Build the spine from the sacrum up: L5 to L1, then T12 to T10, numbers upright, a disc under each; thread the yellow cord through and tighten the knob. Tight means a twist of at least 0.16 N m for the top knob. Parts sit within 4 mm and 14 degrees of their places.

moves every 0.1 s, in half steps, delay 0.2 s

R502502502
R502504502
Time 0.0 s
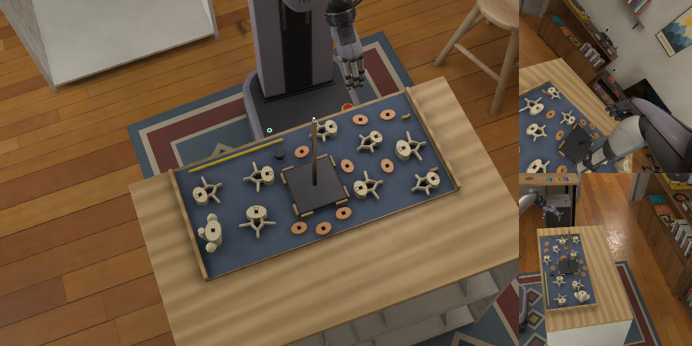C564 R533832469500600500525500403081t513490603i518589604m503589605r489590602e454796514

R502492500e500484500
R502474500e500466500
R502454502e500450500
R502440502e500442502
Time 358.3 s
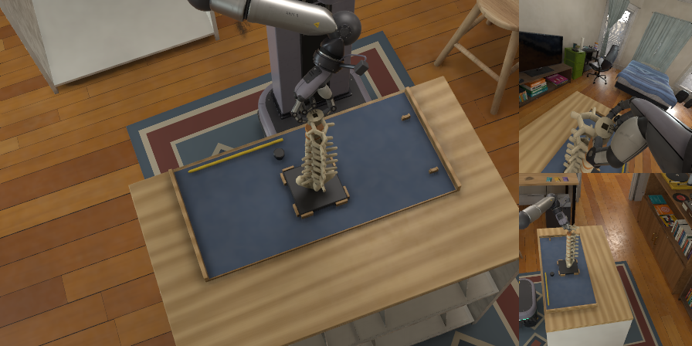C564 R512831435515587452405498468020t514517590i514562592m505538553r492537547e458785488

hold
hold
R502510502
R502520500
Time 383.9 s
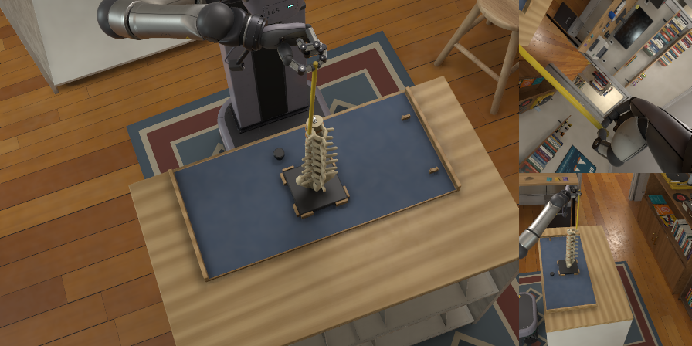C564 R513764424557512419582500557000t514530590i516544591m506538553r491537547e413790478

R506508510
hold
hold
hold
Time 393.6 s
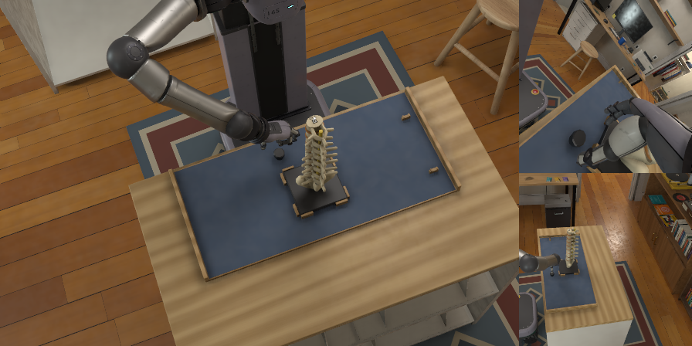C564 R489901460500600500595500532074t515494605i518587605m504575606r491534555e412812467

Rt499502501i501500500m500498500
R498510500t500514501i501491500m500487500
R496522498t500516501i500489500
R494536496t500513500i500491499m500488500
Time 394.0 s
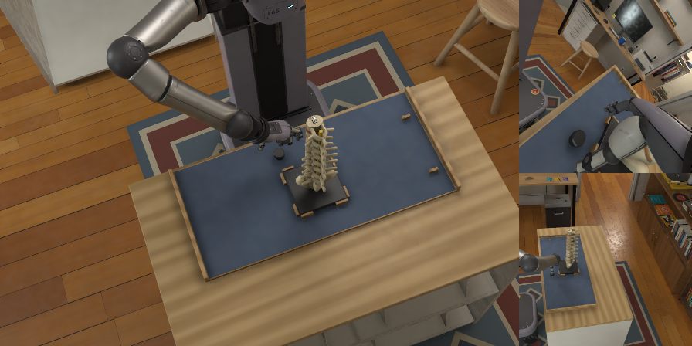C564 R489901460500600500595500532081t513490603i519587605m505588605r491534555e412812467

R494544496t500510500i500491499m500490500
R494550498i500495500m500495500
R496554500i500494500m500495500
R500554500t500505500i500498500m500499500
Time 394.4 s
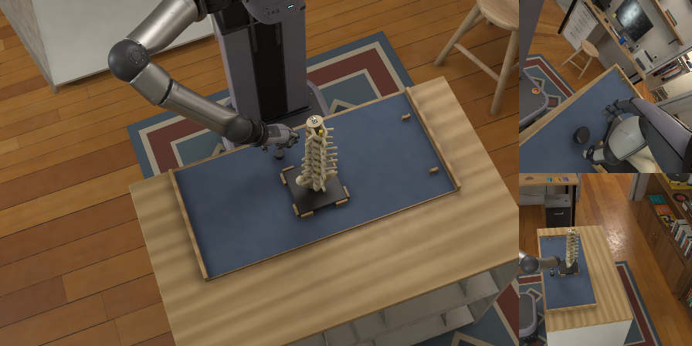C564 R488905459500600500595500532054t513507604i520574605m505572605r491534555e413815466

R500550502t499500500
R500540502t500504500i500497500m500498500
R500530502t500499500i500499500m500499500
R500520502
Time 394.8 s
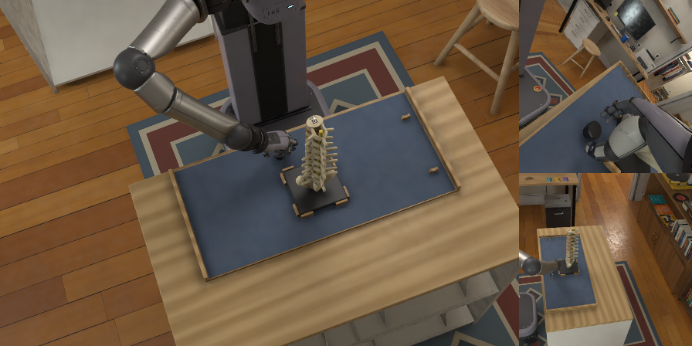C564 R487913459500600500595500532044t513512605i520569605m505569605r491534555e415820464

hold
R502506502
hold
hold
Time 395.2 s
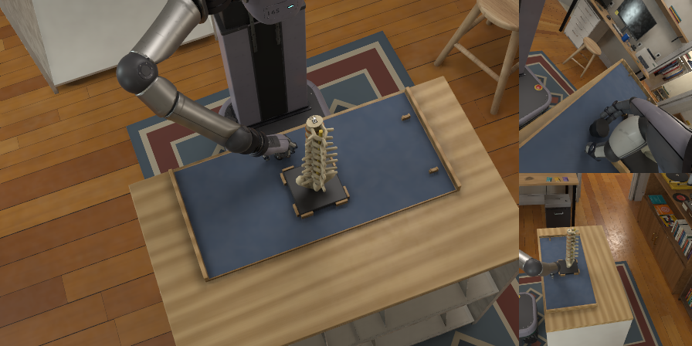C564 R487917459500600500595500532044t513512605i520568605m505568605r491534555e415822464

hold
R500500502t500506500i500494500m500494500
R500498502t500512500i500488500m500488500
R500496504i500488500m500488500
R502496504t500505499i500498500m500498499
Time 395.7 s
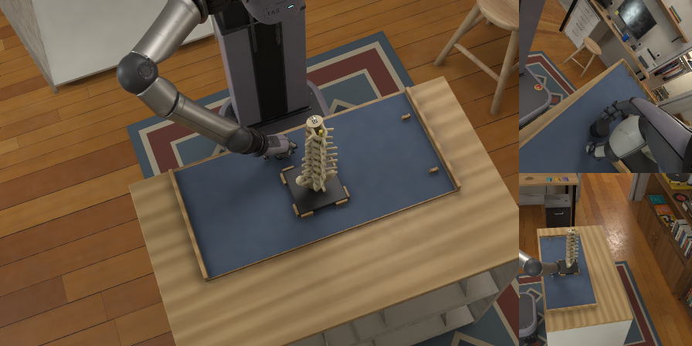C564 R487917459500600500595500532039t513514605i520565605m505565605r491534555e416822464

R502492502t502518495i499492498m500493497r500500498
R502486500t504532487i498486495m500486494
R502464498t505536482i498480493m500482492r500500498
R504436498m499482492r500500498
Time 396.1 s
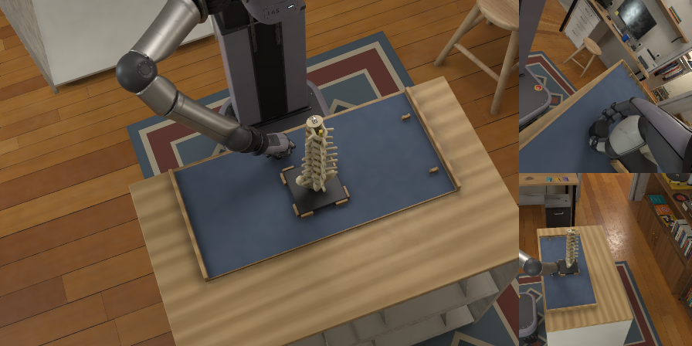C564 R487916459500600500595500532024t513522604i520559605m505558605r491534554e415821464

R504398498500504502500t504534483i497479493m499481492r500500498
R506370498500510502500t503532486i497481494m499482493r500500498e463426543
R508352498500514502500t503529487i497482494m500484494r500500498
R512344500500516500500t502526490i498485496m500486495r500500498
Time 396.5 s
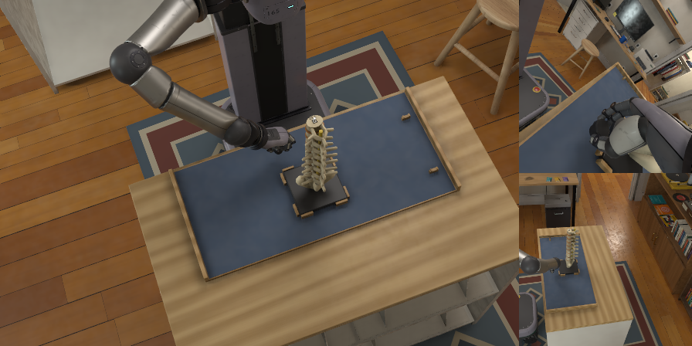C564 R487905458500600500595500531022t513524604i520558605m504558604r491534552e413816466

R514340498500518500500t502522492i498487496m501489496r500501498
R516340498500518500500t501519494i499489497m501490497r500501498
R516338494500518500500t501517494i499490497m501491497r500501498
R516338492500518500500t501516495r500501498
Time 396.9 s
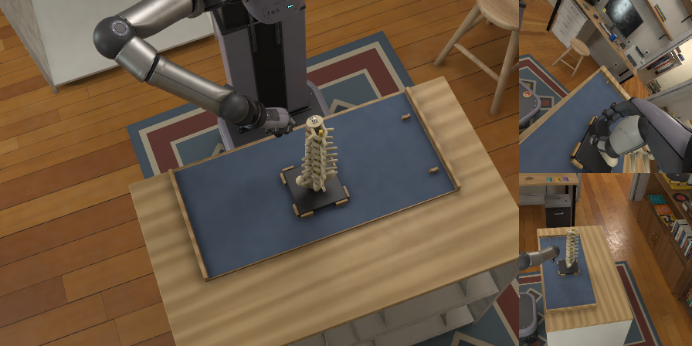C564 R489879458500600499597500523022t513523604i520558605m505558605r491535549e407804474

R516334488502518500500t501515495m500492497
R517334482502516500500t502518495m499490497e499462530
R515336470502514500500t502520493i498490497e510468516
R515346452t503523492i498489497m499489496e524466501
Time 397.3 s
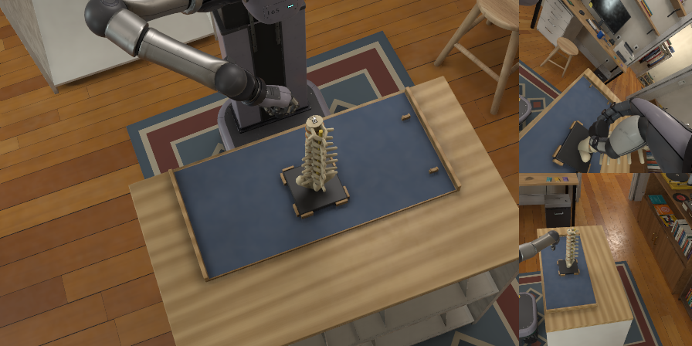C564 R491853456500600500599500513023t512522604i521557605m506558605r491536547e404795482

R524362429e551456484
R539384413500502500500t503524492i498488497m500489496e575450468
R567420414e593454457
R586456429t503523492
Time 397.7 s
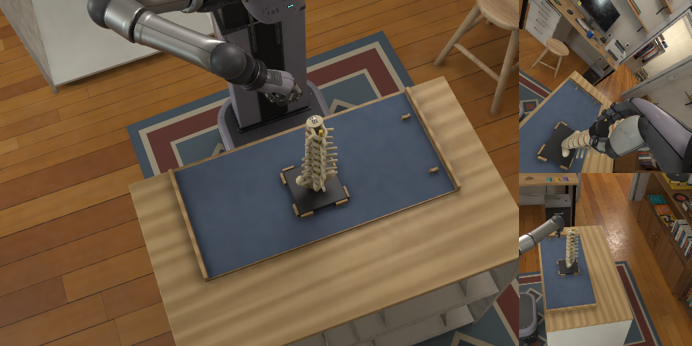C564 R494829448500600500600500507022t512522604i520557605m504557605r491536547e407789484

R594488449t503522493
R583506466t503521493i498489497m500490496
R559512482498500500500t502520494
R534514493t502519494i498490497
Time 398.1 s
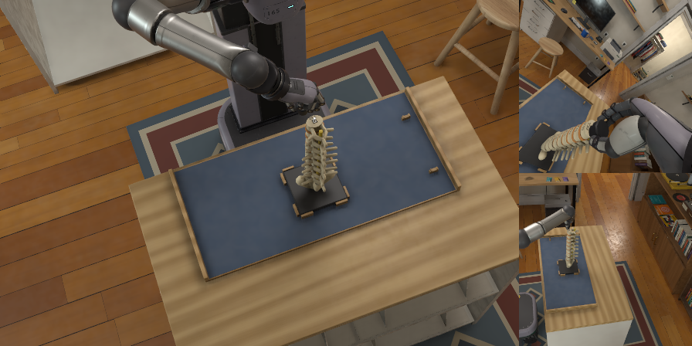C564 R506821437500600501600500507022t513522604i520557605m504557605r491536547e422783477

Rm501491497
Ri499490497
hold
hold
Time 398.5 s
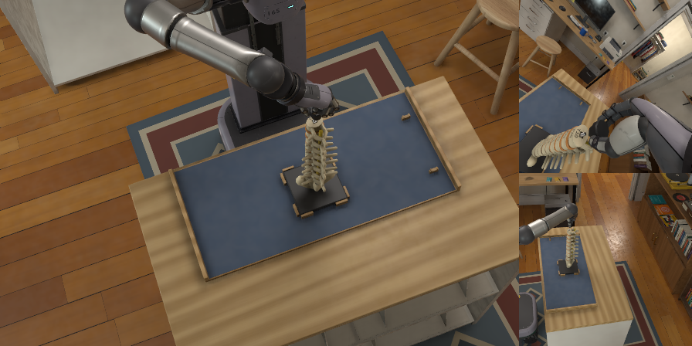C564 R512822435500600500600500507023t513522604i520557605m505557605r491536547e429782474

hold
R500504504
R498506506
R498510510t502518494
R496512510
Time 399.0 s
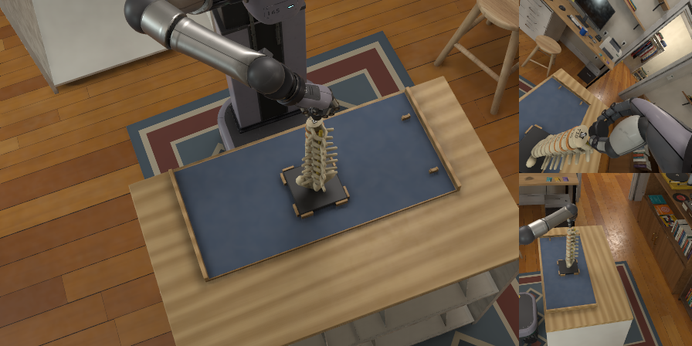C564 R512823435500600500600500507023t513522604i520557605m506557605r491536547e429782474

R496514512
R496514510t502520494
R498514508
R500516504
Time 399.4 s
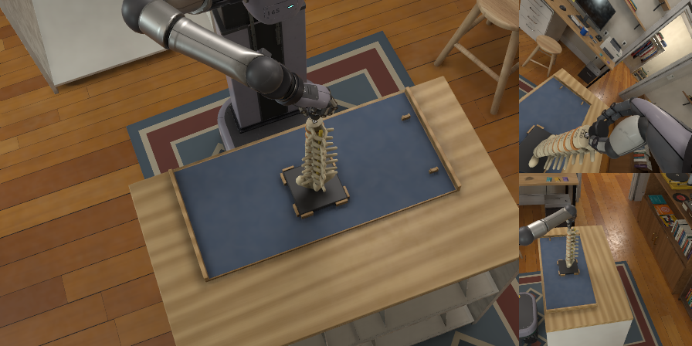C564 R511825436500600500600500507023t513522604i520557605m506557605r491536547e428782474

R502516502
R502518502
R502516502
R502500502
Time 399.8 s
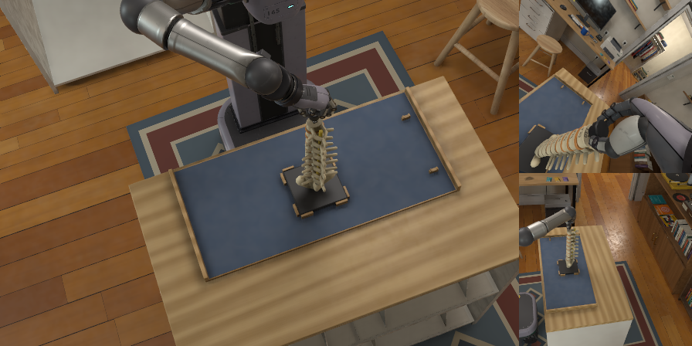C564 R511827437500600500600500507023t513522604i520557605m506557605r491536547e427783474

hold
R502500500
hold
hold
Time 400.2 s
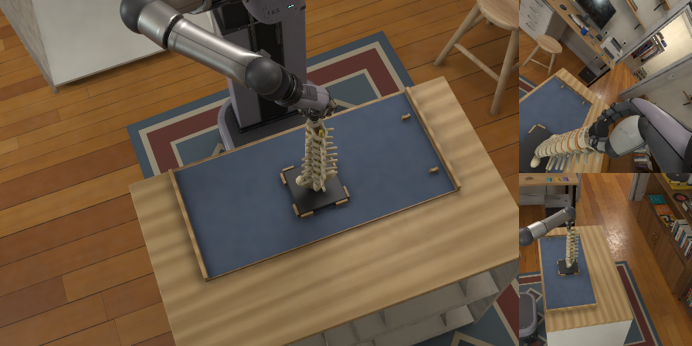C564 R511827437500600500600500507023t513522604i520557605m506557605r491536547e427783474

hold
R502502500
R500502498
R502504496
